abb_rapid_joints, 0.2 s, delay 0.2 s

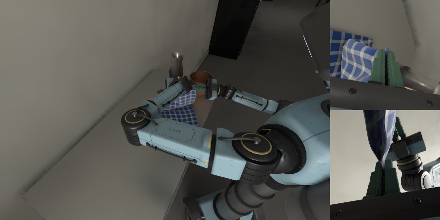R joints 40 11 -54 80 -39 25 -127, 506 132 229, 27 94 22, -82 34 -47, 3. L joints 78 54 -87 111 34 -76 -27, 560 296 191, 70 22 -68, 71 -13 69, 3. Torso joints 401. Camera -74 482 743, 65 -20 -73, -30 -96 -1
T_ROB_R: MoveAbsJ [40.2,10.9,-53.6,80.3,-39.4,25.1,-126.8], vmax, fine, tool0;
T_ROB_R: g_MoveTo 2.8;
T_ROB_L: MoveAbsJ [77.8,54.1,-86.9,111.1,33.9,-76.3,-27.4], vmax, fine, tool0;
T_ROB_L: g_MoveTo 3.3;
Set_torso [401.2];

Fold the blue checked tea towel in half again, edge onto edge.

T_ROB_R: MoveAbsJ [45.9,11.7,-55.1,79.6,-35.0,19.9,-120.2], vmax, fine, tool0;
T_ROB_R: g_MoveTo 0.0;
T_ROB_L: MoveAbsJ [82.0,50.6,-85.1,105.0,39.5,-76.9,-32.7], vmax, fine, tool0;
T_ROB_L: g_MoveTo 0.0;
